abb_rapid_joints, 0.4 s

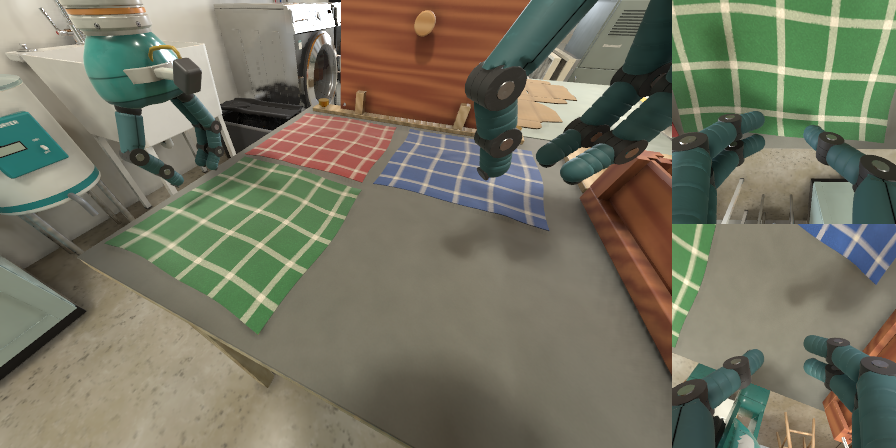R joints 109 43 -89 114 -82 75 -29, 366 -29 147, -1 -1 -100, 51 -86 0, 35, tips 0 -26 145, 12 25 146, -12 25 146. L joints 87 92 -98 125 -96 61 -129, 351 344 53, 1 0 -100, -100 3 -1, 34, tips 0 26 146, 12 -25 147, -12 -25 146. Torso joints 469. Base. Head 25 45. Camera 181 34 221, 64 30 -71, 42 -91 0
T_ROB_R: MoveAbsJ [109.3,43.5,-88.6,114.4,-81.6,75.2,-29.0], vmax, fine, tool0;
T_ROB_R: g_MoveTo 34.6;
T_ROB_R: Set_thumb [0.0,-26.5,145.2];
T_ROB_R: Set_index [11.5,25.2,146.4];
T_ROB_R: Set_middle [-11.5,25.2,146.3];
T_ROB_L: MoveAbsJ [87.2,91.8,-98.2,125.1,-95.9,60.7,-129.2], vmax, fine, tool0;
T_ROB_L: g_MoveTo 34.0;
T_ROB_L: Set_thumb [0.0,26.3,145.5];
T_ROB_L: Set_index [11.5,-25.1,146.5];
T_ROB_L: Set_middle [-11.5,-24.5,146.4];
Set_torso [469.0];
Set_base [0.0,0.0,0.0];
Set_head [25.0,45.1];

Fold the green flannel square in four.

T_ROB_R: MoveAbsJ [110.3,32.6,-88.4,108.5,-82.8,74.9,-41.0], vmax, fine, tool0;
T_ROB_R: g_MoveTo 34.4;
T_ROB_R: Set_thumb [0.0,-26.6,145.1];
T_ROB_R: Set_index [11.5,25.3,146.4];
T_ROB_R: Set_middle [-11.5,25.5,146.3];
T_ROB_L: MoveAbsJ [86.3,91.3,-98.4,124.9,-97.0,59.9,-128.7], vmax, fine, tool0;
T_ROB_L: g_MoveTo 34.4;
T_ROB_L: Set_thumb [0.0,26.6,145.0];
T_ROB_L: Set_index [11.5,-25.4,146.6];
T_ROB_L: Set_middle [-11.5,-24.9,146.5];
Set_base [0.0,0.1,0.0];
Set_head [24.8,45.0];
